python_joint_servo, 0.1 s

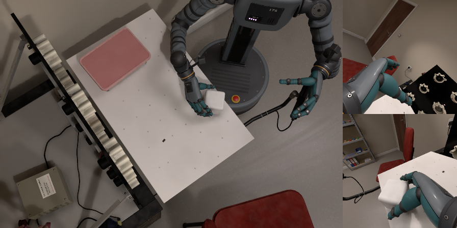R joints 2 27 8 120 64 -74 28, 415 -134 59, -2 73 -68, 100 3 0, 96, tips 15 -12 123, 21 105 124, 4 106 125, -13 107 122, -28 104 102. L joints 36 28 0 136 -136 73 -84, 465 99 349, 43 -90 -10, -90 -42 -7, 96, tips 15 12 123, 21 -106 124, 4 -106 125, -13 -107 122, -28 -104 102. Torso joints 617. Camera 975 -242 1582, -30 -2 -95, -17 99 3
right.servo_j([0.038, 0.480, 0.142, 2.096, 1.124, -1.293, 0.495])
right.gripper.move(0.096)
right.move_thumb(0.015, -0.012, 0.123)
right.move_index(0.021, 0.105, 0.124)
right.move_middle(0.004, 0.106, 0.125)
right.move_ring(-0.013, 0.107, 0.122)
right.move_little(-0.028, 0.104, 0.102)
left.servo_j([0.624, 0.482, -0.001, 2.372, -2.377, 1.279, -1.469])
left.gripper.move(0.096)
left.move_thumb(0.015, 0.012, 0.123)
left.move_index(0.021, -0.106, 0.124)
left.move_middle(0.004, -0.106, 0.125)
left.move_ring(-0.013, -0.107, 0.122)
left.move_little(-0.028, -0.104, 0.102)
torso.move(0.617)

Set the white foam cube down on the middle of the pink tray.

right.gripper.move(0.082)
right.move_thumb(0.015, -0.001, 0.124)
right.move_index(0.021, 0.093, 0.125)
right.move_middle(0.004, 0.094, 0.125)
right.move_ring(-0.013, 0.095, 0.122)
right.move_little(-0.028, 0.096, 0.107)
